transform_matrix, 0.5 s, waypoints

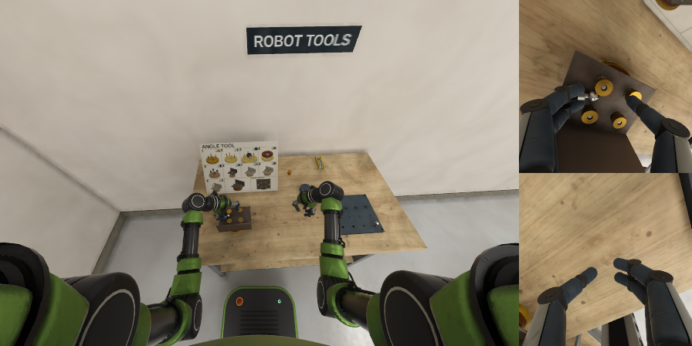R 502 -218 78, 0 0 -100, -40 -92 0, 23, tips 0 -20 146, 12 20 147, -12 20 147. L 490 148 79, 12 -22 -97, 44 -87 24, 59, tips 0 39 145, 12 -38 146, -12 -37 146. Base. Head 0 52. Camera 108 0 887, 62 0 -78, 0 -100 0
right matrix: 0.919 -0.395 -0.001 0.502 -0.395 -0.919 -0.001 -0.218 -0.001 0.001 -1.000 0.078; gripper: 0.023; thumb: 0.000 -0.020 0.146; index: 0.012 0.020 0.147; middle: -0.012 0.020 0.147
left matrix: 0.892 0.437 0.116 0.490 0.452 -0.865 -0.215 0.148 0.006 0.244 -0.970 0.079; gripper: 0.059; thumb: 0.000 0.039 0.145; index: 0.012 -0.038 0.146; middle: -0.012 -0.037 0.146
base: 0.000 0.000 0.000
head: 0.001 0.901

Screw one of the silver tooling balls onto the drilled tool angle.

right index: 0.012 0.020 0.146
left matrix: 0.615 0.763 0.199 0.500 0.788 -0.598 -0.146 0.163 0.008 0.247 -0.969 0.078; gripper: 0.060; middle: -0.012 -0.038 0.146
head: -0.001 0.901
